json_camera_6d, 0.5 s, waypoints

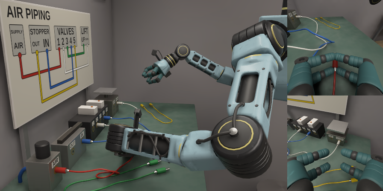R 3 -69 1174, -80 60 -3, -23 -25 94, 22, tips 19 -19 109, 19 19 109, -19 19 109, -19 -19 109. L 7 151 860, 31 18 93, 94 8 -33, 0, tips 19 4 110, 19 -6 110, -19 -10 110, -19 10 110. Base. Camera 380, 0 -97 -25
{"right": {"position": [0.003, -0.069, 1.174], "rotation": [-0.559, -0.759, -0.335, -0.228, -0.247, 0.942], "gripper": 0.022, "thumb": [0.019, -0.019, 0.109], "index": [0.019, 0.019, 0.109], "middle": [-0.019, 0.019, 0.109], "ring": [-0.019, -0.019, 0.109]}, "left": {"position": [0.007, 0.151, 0.860], "rotation": [0.138, -0.979, 0.147, 0.940, 0.082, -0.331], "gripper": 0.000, "thumb": [0.019, 0.004, 0.110], "index": [0.019, -0.006, 0.110], "middle": [-0.019, -0.010, 0.110], "ring": [-0.019, 0.010, 0.110]}, "base": [0.000, 0.000, 0.000]}

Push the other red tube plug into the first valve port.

{"right": {"position": [0.003, -0.069, 1.174], "rotation": [-0.559, -0.758, -0.334, -0.228, -0.247, 0.942], "gripper": 0.022, "thumb": [0.019, -0.019, 0.109], "index": [0.019, 0.019, 0.109], "middle": [-0.019, 0.020, 0.109], "ring": [-0.019, -0.019, 0.109]}, "left": {"position": [-0.010, 0.086, 0.848], "rotation": [0.023, -0.989, 0.149, 0.998, 0.014, -0.060], "gripper": 0.000, "thumb": [0.019, -0.005, 0.102], "index": [0.019, 0.008, 0.098], "middle": [-0.019, 0.004, 0.099], "ring": [-0.019, -0.004, 0.099]}, "base": [0.000, 0.000, 0.000]}
